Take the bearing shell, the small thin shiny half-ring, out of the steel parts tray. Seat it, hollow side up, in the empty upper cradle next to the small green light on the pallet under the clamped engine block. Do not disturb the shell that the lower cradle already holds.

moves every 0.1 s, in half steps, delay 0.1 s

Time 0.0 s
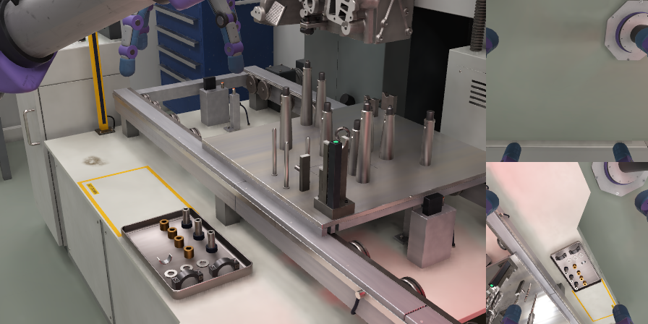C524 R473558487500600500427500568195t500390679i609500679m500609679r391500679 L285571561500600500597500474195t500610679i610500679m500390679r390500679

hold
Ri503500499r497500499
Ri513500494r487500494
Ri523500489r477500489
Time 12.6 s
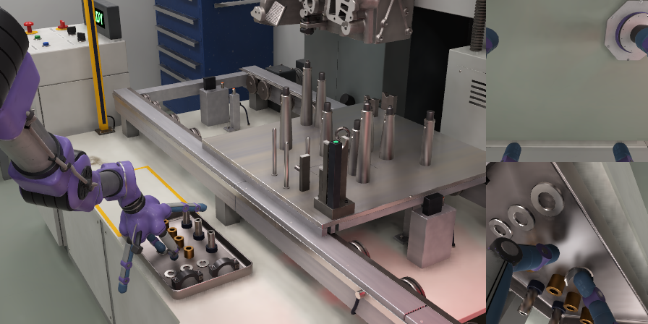C524 R443715595532590530432500573032t500474679i646500658m500525679r354500658 L285571561500600500597500474195t500610679i610500679m500390679r390500679

R513502510
R510502507
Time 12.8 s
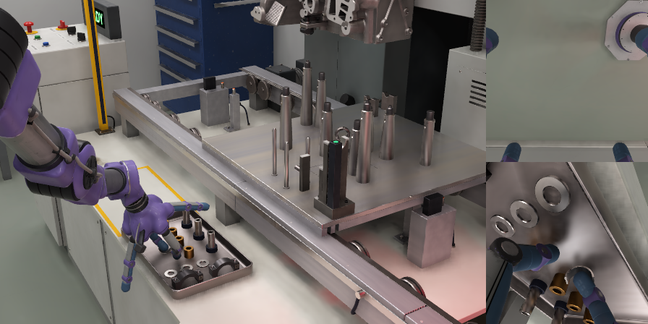C524 R444715596532590530432500573032t500474679i646500658m500525678r354500658 L285571561500600500597500474195t500610679i610500679m500390679r390500679

R506502506m500501501
hold
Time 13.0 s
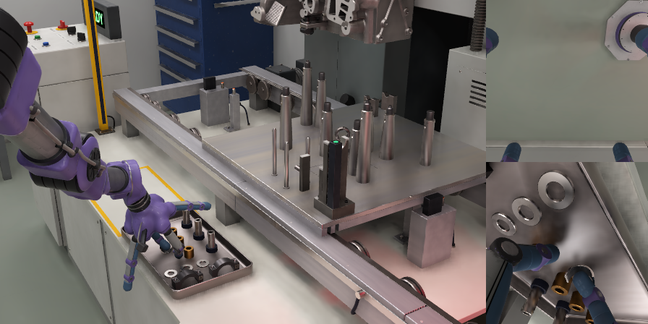C524 R445715597532590530432500573031t500474679i646500658m500524678r354500658 L285571561500600500597500474195t500610679i610500679m500390679r390500679

Rm501502501
Rm501503501
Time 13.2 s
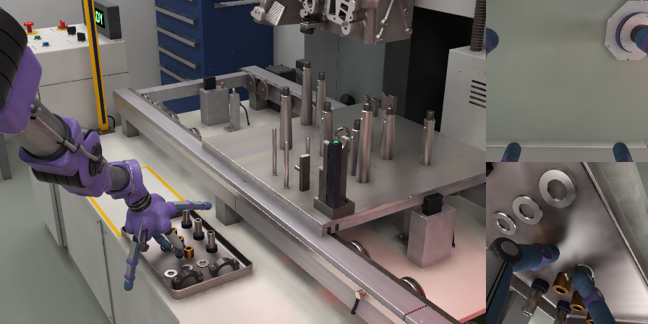C524 R445715597532590530432500573031t500474679i646500658m499524678r354500658 L285571561500600500597500474195t500610679i610500679m500390679r390500679

Rt500505500m501497501
R497500500501498499500m501496501
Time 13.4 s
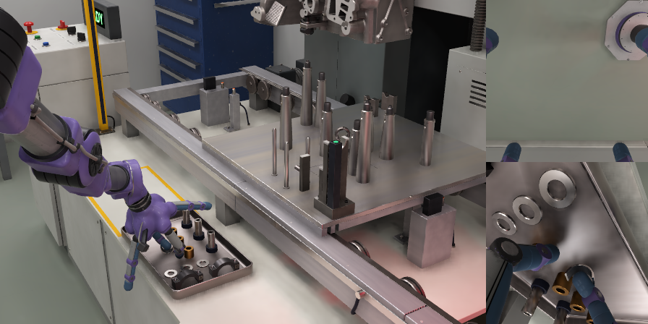C524 R445715597532590530432500573031t500474679i646500658m499525678r354500658 L285571561500600500597500474195t500610679i610500679m500390679r390500679

R494500503501494499500t500505500
R494502503501494499500t500505500m501494500
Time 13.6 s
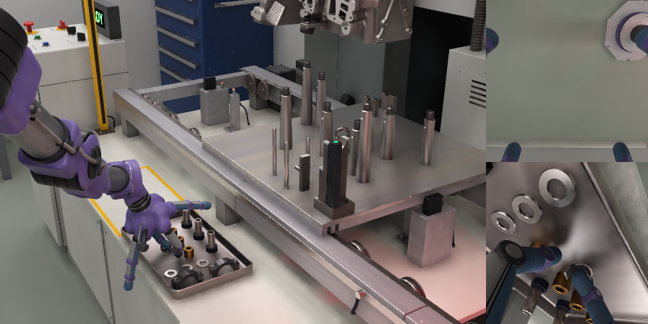C524 R445715597532590531431499573024t500478679i646500658m499522679r354500658 L285571561500600500597500474195t500610679i610500679m500390679r390500679

R494502506503494500500t500505500m501495500
R493500504503494500500t500505500m501495500
